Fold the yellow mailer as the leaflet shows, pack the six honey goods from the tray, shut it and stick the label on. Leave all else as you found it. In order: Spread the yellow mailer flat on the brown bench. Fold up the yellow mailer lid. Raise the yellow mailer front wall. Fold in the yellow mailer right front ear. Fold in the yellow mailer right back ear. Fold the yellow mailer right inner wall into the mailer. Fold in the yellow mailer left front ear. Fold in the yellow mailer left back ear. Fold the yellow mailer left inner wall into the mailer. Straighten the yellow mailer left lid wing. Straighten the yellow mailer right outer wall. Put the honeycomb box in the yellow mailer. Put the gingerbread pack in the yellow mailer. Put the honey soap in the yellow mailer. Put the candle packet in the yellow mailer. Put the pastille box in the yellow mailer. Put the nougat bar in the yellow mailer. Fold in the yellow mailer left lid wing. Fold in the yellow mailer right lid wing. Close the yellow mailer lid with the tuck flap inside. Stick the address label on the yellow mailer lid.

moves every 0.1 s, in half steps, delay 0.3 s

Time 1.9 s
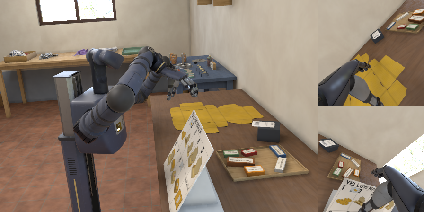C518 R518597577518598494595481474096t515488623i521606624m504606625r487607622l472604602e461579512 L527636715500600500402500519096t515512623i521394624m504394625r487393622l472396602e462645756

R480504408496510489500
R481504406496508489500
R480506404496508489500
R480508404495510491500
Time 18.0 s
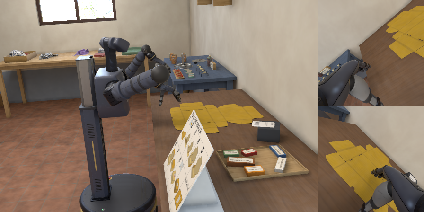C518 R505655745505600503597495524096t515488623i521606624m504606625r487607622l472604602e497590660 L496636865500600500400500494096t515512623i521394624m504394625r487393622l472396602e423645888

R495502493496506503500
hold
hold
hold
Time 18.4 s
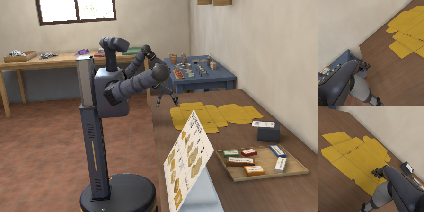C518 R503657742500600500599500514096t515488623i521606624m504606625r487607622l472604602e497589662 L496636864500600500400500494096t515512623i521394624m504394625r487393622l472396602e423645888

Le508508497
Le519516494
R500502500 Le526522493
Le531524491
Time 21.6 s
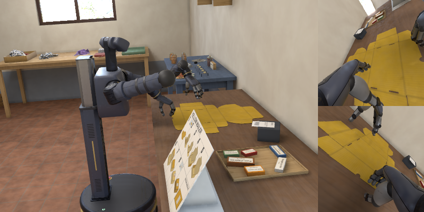C518 R502674742500600500600500507028t515525624i521568626m504568625r488569622l472571609e504599669 L548660779499600500444499583096t515512623i521394624m504394625r487393622l472396602e489653847

R499514502500502500500 L518562462498518499500
R497514501 L509572482498514499500
R498510499 L502554496
L500524500
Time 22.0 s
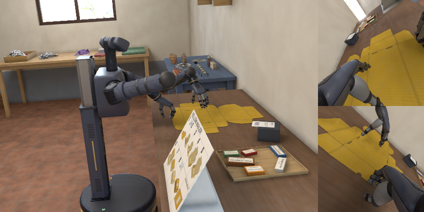C518 R502677742500600500600500506028t515525624i521568626m504568625r488569622l472571609e505601670 L555671765499600501458499591096t515512623i521394624m504394625r487393622l472396602e493656835

R500500500 L500502500
hold
Rt500499500i500502500m500502500r500501500l500501500
R497500501498502499500t500490500i500510500m500510500r500510500l500509500 L499502502
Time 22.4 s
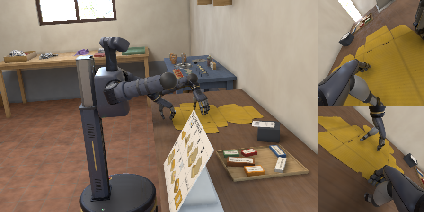C518 R502678742500600500600500506028t515525624i521568626m504568625r488569622l472571609e506602670 L555679765500600500460500592096t515512623i521394624m504394625r487393622l472396602e492659835

R496502500498504499500t500488500i500512500m500512500r500512500 L500506500
R493502501496504500500r500509500l501508500 L500508500
R493502501496504500500l500505500 L500508500
R493502501496506500500 L500508500
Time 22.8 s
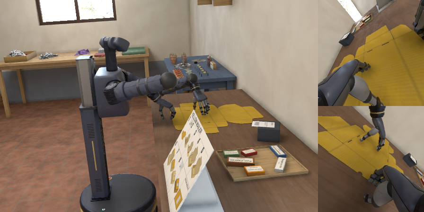C518 R502678742500600499600500505043t515518624i521576626m504577625r488577622l472578609e506602671 L555679765500600500460500592096t515512623i521394624m504394625r487393622l472396602e491659835

R494504499496506500500 L500508500
R494504499496504500500 L500506500
R494502499496504500500 L500506500
R496500500496504500500 L498506499
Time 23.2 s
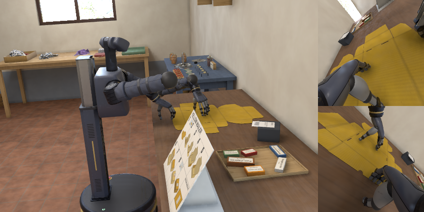C518 R500679742500600496600500501052t515513624i521580626m504581625r488580622l472583609e507603676 L555681765500600500460500592096t515512623i521394624m504394625r487393622l472396602e491660835

hold
hold
L500504500502502501500
hold
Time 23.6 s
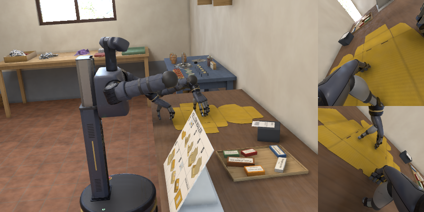C518 R499679742500600493600500498052t515513624i521580626m504581625r488580622l472583609e508603678 L555681765500600499460501592096t515512623i521394624m504394625r487393622l472396602e490661835

hold
R500506500 L500506500
R499510502
R502512501 L498508499
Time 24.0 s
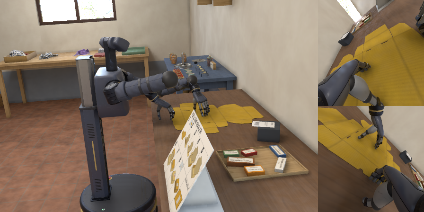C518 R499679742500600493600500498052t515513624i521580626m504581625r488580622l472583609e508603678 L555681765501600499461501592096t515512623i521394624m504394625r487393622l472396602e491661835

R502510501 L498510499m501499501
R503508499
R504504500
R504502500 L500510500
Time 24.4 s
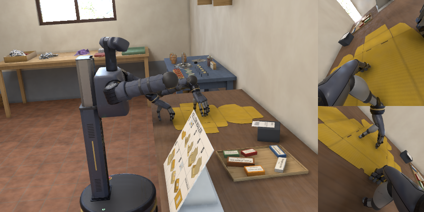C518 R499681742500600493600500498052t515513624i521580626m504581625r488580622l472583609e509604679 L555681765501600499461501592096t515512623i521394624m504394625r487393622l472396602e490661835

R507502499
R507502499
R507502499
R507502499i500502500e496494498 Lm501498500
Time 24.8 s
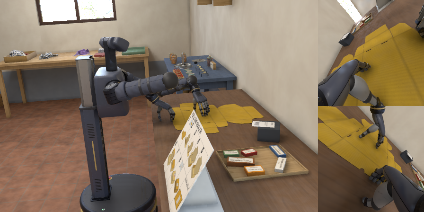C518 R500682742500600493600500498052t515513624i521579625m504581625r488580622l472583609e509604679 L555681765501600499461502592096t515512623i521394624m504394625r487393622l472396602e490661835

R507502499
R504502500i500503500
hold
Lm500498500
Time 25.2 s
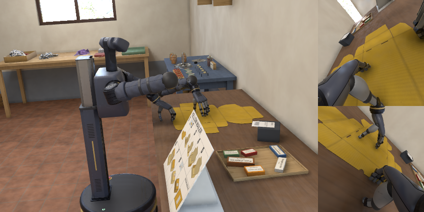C518 R501682742500600493600500498051t515513624i521578625m504581625r488580622l472583609e508604678 L555681765501600499460502592096t515512623i521394624m504394625r487393622l472396602e490661835

Ri501505500
hold
Ri501506500
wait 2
R504502500i500506500
R506500501i500507500
R504496500
R504494500i500507501
R503492499i500507501 Lm501500501
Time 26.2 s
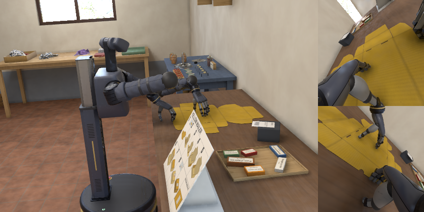C518 R501682742500600493600500498052t515513624i521579625m504580625r488580622l472583609e508604678 L555682765501600499461502592096t515512623i521394624m504392625r487393622l472396602e490661835

R504490500
R502490501i500497500
R502488501i500495500 Lm500501501
R504488500i500495500
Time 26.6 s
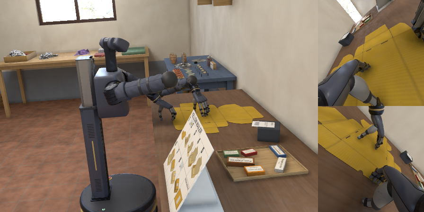C518 R502680742500600493600500498055t515513624i521586626m504580625r488580622l472583609e508603677 L555682765501600499461502592096t515512623i521394624m504392625r487393622l472396602e491661835

R505486498
R504486500
R503490499
Lm500501500
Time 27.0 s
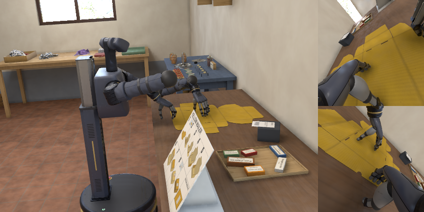C518 R502677742500600493600500498053t515513624i521581626m504580625r488580622l472583609e507601676 L555681765501600499461502592096t515512623i521394624m504393625r487393622l472396602e491661835

hold
R502502501 Lm500502500
hold
Rt500498500i499503500m500495498r500499500
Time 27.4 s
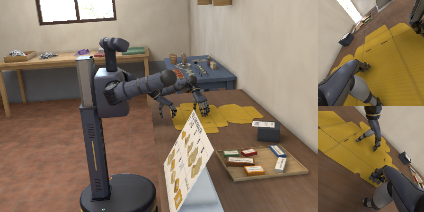C518 R503676742500600493600500498053t515513624i521581626m504580625r488580622l472583609e506600676 L555682765501600499461502592096t515512623i521394624m504393625r487393622l472396602e490661835

Rt500490501i498512501m500482489r500485495l501493500
Rt500481500i496520499m501469471r501466477l504473493 Lm501502501
Rt500478499i495520498m502470458r502464458l507457472
Rt500484498i496513497m502484464r503478455l505466457 Lm501503502
Rm501494479r502492471l503484461
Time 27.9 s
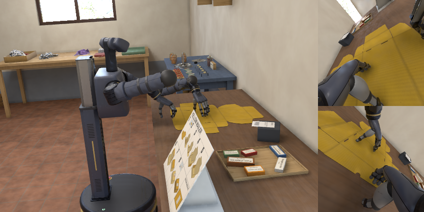C518 R503676742500600493600500498058t515503625i519593627m504561613r487563615l474572609e507600676 L555682765501600499461502592096t515513623i521394624m504393625r487393622l472396602e491661835

Rm500499492l500499478
Rm500499496r500500497 Lm500503501
Rr500500496l500501496
hold
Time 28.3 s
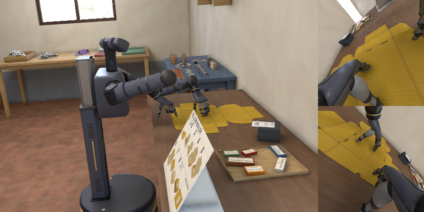C518 R503676742500600493600500498072t515488623i515605624m506544576r490540570l479538563e507600676 L555681765501600499461502592096t515512623i521394624m504393626r487393622l472396602e491661835

hold
Rr500500499
R504500500501498498500t500513502i500486502
R509502500503496493500t500516501i500483499
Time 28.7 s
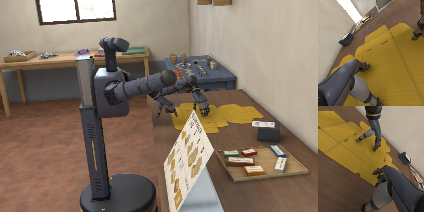C518 R503676742500600493600500498072t515488623i515605624m506544574r490540567l478539559e507600676 L555681765501600498461502592096t515512623i521394624m504393625r487393622l472396602e491661835

R513504500505496489500t500514499i500485496
R514504498503496488500t500509494i500488486 Lm501503501
R516504499503496488500t500510487i501489484
R515504501505496489500t501511484i502490488
R515504501505496489500t501510488i501497495e499498497 Lm500504501
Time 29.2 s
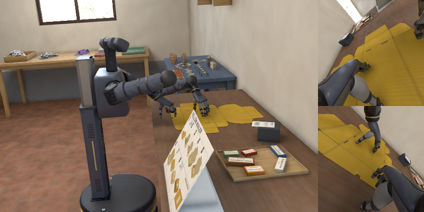C518 R505676742506600495600494501047t515504624i515587622m506544574r490540566l478539559e507601675 L555681765501600498461502592096t515512623i521394624m504393625r487393622l472396602e491661835

R514504498503496488500i500497499
R513502500503496488500t500503498
R513504500503496490500t500502499
R513504500503496493500t500507498i501495498m500500498r500500498l501500499 Lm501504500
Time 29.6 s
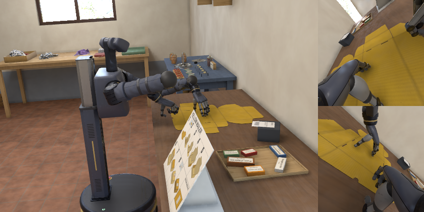C518 R509677742514599499599486504028t516517608i517576608m506544574r490540566l478539559e506601674 L555681765501600499461502592096t515512623i521394624m504393625r487393622l472396602e490661835

Rt500502500i500498500m500499500r500500499l501500500
R503500499501500498500t500499500i500501500m500500501
Rr500500501
Rt500498500
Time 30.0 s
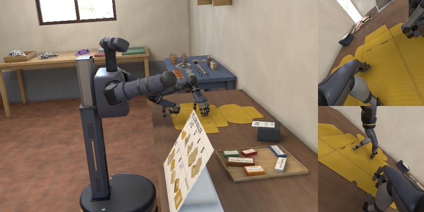C518 R511678742520598501598480506021t516522606i517572606m506544573r490540566l479539559e506602673 L555682765501600499461502592096t515512623i521394624m504393625r487393622l472396602e490661835

R504508500498500504500 Lm500504502
R510520503500500509500
R513528502500500513500
R513532500499500515500
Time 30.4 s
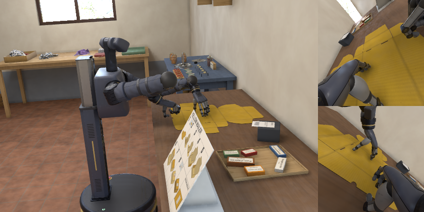C518 R511678742521598501598479506025t516519606i517574607m506544575r490540566l479539559e506603673 L555682765501600499461502592096t515513623i521394624m504393624r487393622l472396602e491661835

R511526501499500511500
R509518500 Lm501504501
R506510501
R504506500
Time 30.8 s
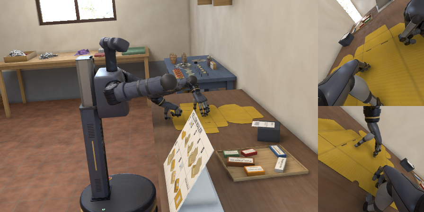C518 R514684743511599501599489506025t516519606i517574607m506544575r490540566l479539559e507606671 L555682764501600499461502592096t515513623i521394624m504393625r487393622l472396602e491661835

R504504500
R504502500
R506502501
R509502500e499494502
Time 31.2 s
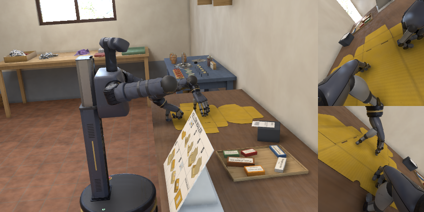C518 R515686743510599501599490506025t516519606i517574607m506544575r490540566l479539559e507607670 L555682765501600499461502592096t515513623i521394624m504393625r487393622l472396602e490661835

R509502500
R508502502t500501500
R506502501
R509502500 Lm501505501
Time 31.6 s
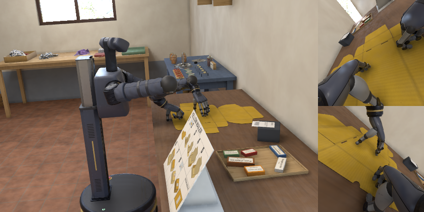C518 R516686743510599501599489506025t516519606i517574607m506544575r490540566l479539559e507606670 L555682765501600499461502592096t515513623i521394624m504393625r487393622l472396602e490661835

Rt501501500
hold
R506502501
Rt501502500
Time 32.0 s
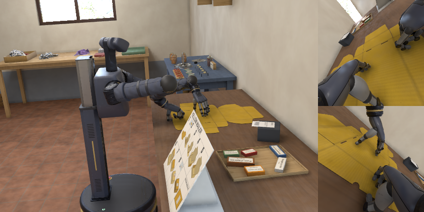C518 R516686743510599501599490506025t516519606i517574607m506544575r490540566l479539559e507606670 L555682765501600499461502592096t515513623i521394624m504394625r487393622l472396602e490661835

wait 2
R506500501 Lm500503502
R506498501
R505496503t501503499
R504492502 Lm501503501
R504492500
R504490500t501504499 Lm501502500
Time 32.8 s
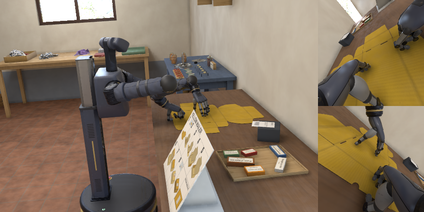C518 R517685743510599501599490506026t517518607i517574607m506544575r490540566l479539559e506606670 L555681765501600498461502592096t515513623i521394624m504394626r487393622l472396602e490661835

R504488500t501504498
R506488501
R504488500t500501499
R504488500t499498501
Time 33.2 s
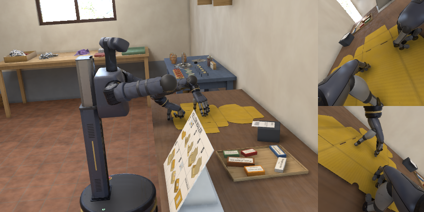C518 R517684743510599501599490506026t517519607i517574607m506544575r490540566l479539559e506605669 L555681765501600498461502592096t515512623i521394624m504394626r487393622l472396602e490661835

R504488500
R504492500t499498501
R502496501
Lm500502501
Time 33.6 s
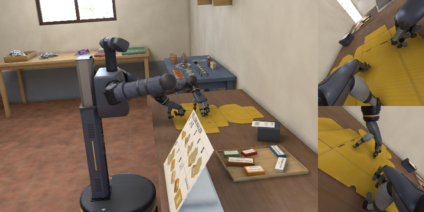C518 R518681743511599501599489506024t517520606i517574607m506544575r490540566l479539559e505603669 L555682765501600499461502592096t515512623i521394624m504394625r487393622l472396602e490661835

hold
hold
B497500500
B486500500
B472500499
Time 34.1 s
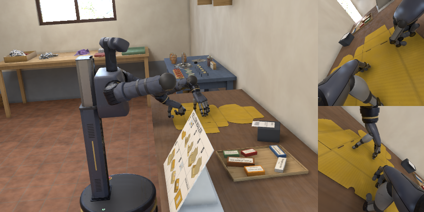C518 R518680743511599501599489506024t517520606i517574607m506544575r490540566l479539559e505603668 L555681765501600499461502592096t515512623i521394624m504394625r487393622l472396602e490661835

Lm503503501 B459500499
B449500500
Lm504505501 B442500500
Lt502500500 B440500500
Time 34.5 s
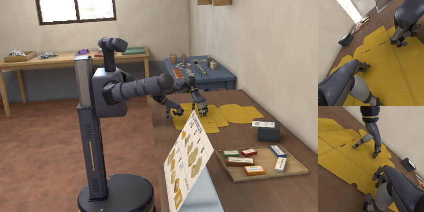C518 R511681742510599501599490506024t517520606i516574607m506544575r490540566l479539559e494603668 L548682764501600498460502592096t514512623i521394624m502391625r487393622l472396602e480661834

Lm503506502 B442500500
B448500500
Lm502506502 B457500500
Lt499500500 B470500500
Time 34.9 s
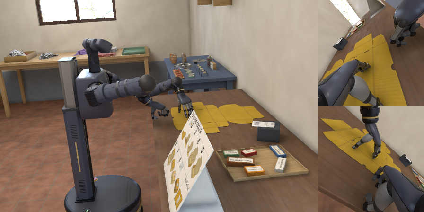C518 R486680741511599501599489506024t517520606i517574607m506544575r490540566l479539559e469603666 L522682762501600499461502592096t515512623i521394624m504392625r487393622l472396602e455661833

Lt499500500m501505501 B484500500
hold
hold
hold
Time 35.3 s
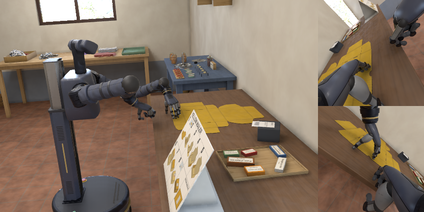C518 R469680740511599501599489506024t517520607i517574607m506544575r490540566l479539559e455603665 L505681761502600499461502592096t516512623i521394624m505394626r487393622l472396602e441661832

hold
Lm499502500
hold
Lm499502500
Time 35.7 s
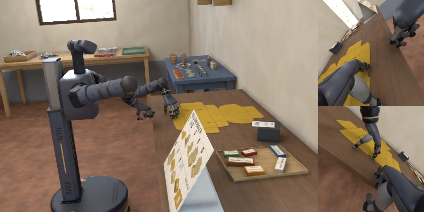C518 R469680740511599501599489506024t517520607i516574607m506544575r490540566l479539559e455603665 L505681761501600498461502592096t515512623i521394624m506395626r487393622l472396602e441661832

Lm498502501
Lm498501501
L500500500500500500500
hold
R503498499t499497500i499504500 L502498501m499500501
R510472498t498490509i498512513 L501474503502498501500m499499500
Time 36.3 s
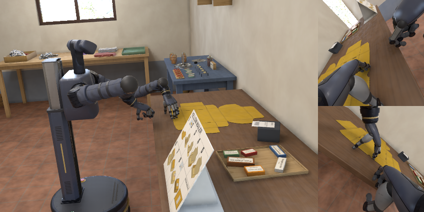C518 R469680740511599501599489506024t517520606i516574607m506544575r490540566l479539559e456603665 L505681761501600498461502592096t515512623i521394624m504395625r487393622l472396602e441661832

R522446495t499485516i499518519 L501446503502496501500m500499500
R537450487t500477516i500522514 L503444508500486500500
R548468479499500502500t500478508i501516504e479482465 L508464515500476500500m501499499
R560482472t501485501i501511499e477490460 L519478529499470502500
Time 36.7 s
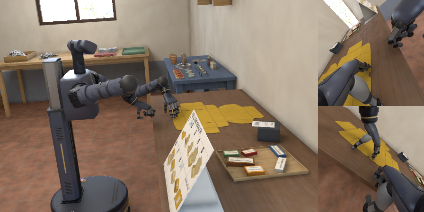C518 R472675739511599501599489506040t515511615i514587620m506544575r490540566l479539559e454600663 L506676762501600499460502592096t515512623i521394624m503395626r487393622l472396602e442659832

R569486463501500503500t499493499i500505499e476498457 L527480540499468502500m500499500
R574488454501500503500e477504456 L532482549500470500500
R578486449e478504458 L537484556500470500500
R582490446499500502500 L542488565500470500500
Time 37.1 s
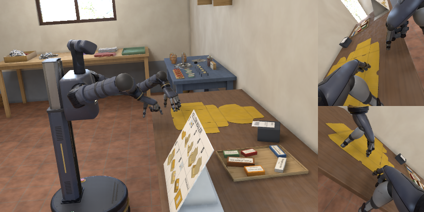C518 R486669732508600501599492506071t515488623i515606624m506544575r490540566l479539559e449598654 L510669769501600498440502580096t515512623i521394624m504393625r487393622l472396602e443656835

R586492446 L546490569500470500500
R591496446 L548492570500470500500
R591496444502500501500e494510488 L549494568500470500500
R590498448501500503500e501506498 L552494567500468500500
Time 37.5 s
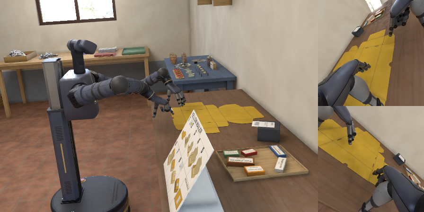C518 R501667722507600500600493506072t515488623i515605624m506544575r490540566l479539559e445599647 L518667781501600498425502566096t515512623i521394624m504393626r487393622l472396602e442653839

R588498452e508510506 L551496565500470500500
R585500457499500502500e514512513 L549498559500470500500
R585500461e520514523 L548502552502470501500
R593504465499500502500e526520533 L552506549501470498500
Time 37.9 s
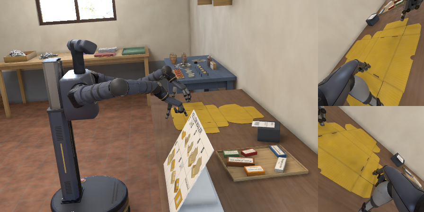C518 R521667710505600501600495506072t515488623i515605624m506544575r490540566l479539559e445602646 L529665795501600498412502548096t515512623i521394624m504393626r487393622l472396602e443649840

R600510464499500502500e534528545 L559510548501470498500
R602516465501500503500 L561516548500470500500
R598520468500500504500 L561520543500470500500
R585524472 L555522538501472498500
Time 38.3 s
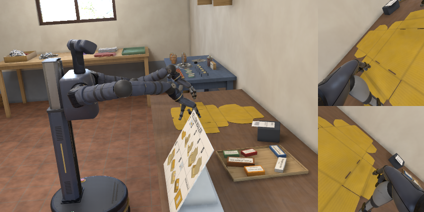C518 R541668702503600500600497506072t515488623i515605624m506544575r490540566l479539559e451606653 L541667807501600498404501526096t515512623i521394624m504393626r487393622l472396602e446645837

R568526480499500502500 L546526529501474498500
R552534485499500502500 L534534521500476500500
R533548492 L523546511502480501500
R517550497 L515546505503486499500
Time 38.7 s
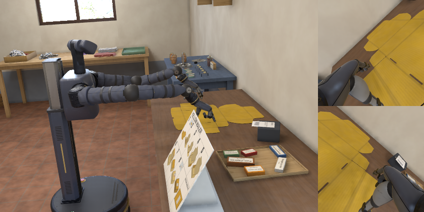C518 R561673695499600501600501506072t515488623i515605624m506544575r490540566l479539559e459617669 L554673815501600498400501503096t515512623i521394624m504393626r487393622l472396602e451639829

R507534499 L507530499
R500516500 L499514497501498498500
R497506501499502502500 L496506500
R496506498 L497504501
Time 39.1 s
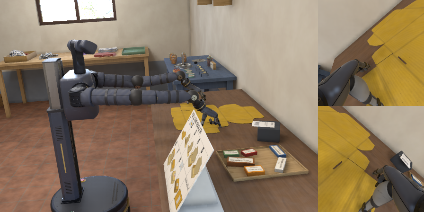C518 R564681694499600500600501507072t515488623i515605624m506544575r490540566l479539559e462626680 L556680816501600499400501495096t515512623i521394624m504393626r487393622l472396602e452638823

R497504501500500500500
Rt501500500
hold
Rt501499500
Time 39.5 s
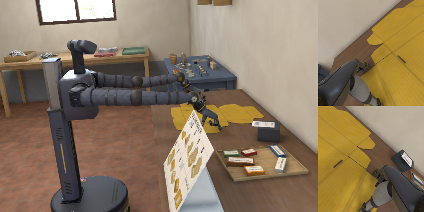C518 R564682694498600500600502506072t514488623i515606624m506544575r490540566l479539559e462626680 L556681817501600499400501495096t515512623i521394624m504393626r487393622l472396602e452639824

hold
L500502500499500502500
hold
R497502501 L496502498499500502500
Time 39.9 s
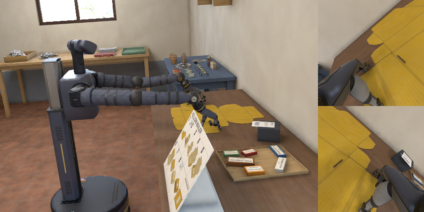C518 R564682694498600500600502506072t515488623i515606624m506544575r490540566l479539559e462626680 L556681816501600499400501495096t515512623i521394624m504393626r487393622l472396602e452639824

R494502499 L494500499
R491502500 L490500502
R487502498 L487500500
R481502498 L481500498
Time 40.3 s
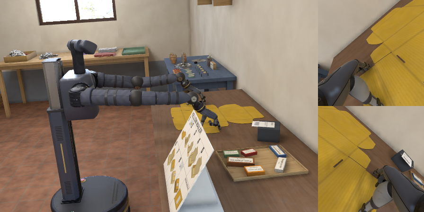C518 R563682694498600500600502506072t515488623i515606624m506544575r490540566l479539559e461625678 L555682816500600498400500495096t515512623i521394624m504393626r487393622l472396602e452640824

R475502497 L474500499
R470502497e484472455 L470500499m500502500
R474502499e489478463 L474502499
R485502499e493490479 L487502500
